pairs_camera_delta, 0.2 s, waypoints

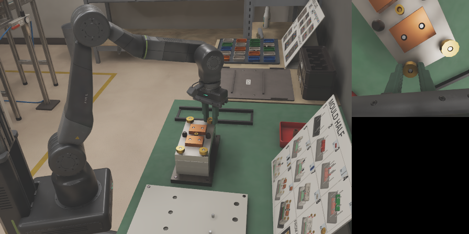R 120 8 1200, 7 85 53, -78 -28 56, 25. Camera 742, -7 -85 -53

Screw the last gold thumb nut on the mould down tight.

position x=+0 y=-1 z=-1 rotation rx=+1.1 ry=+14.4 rz=+9.0 grip=+9
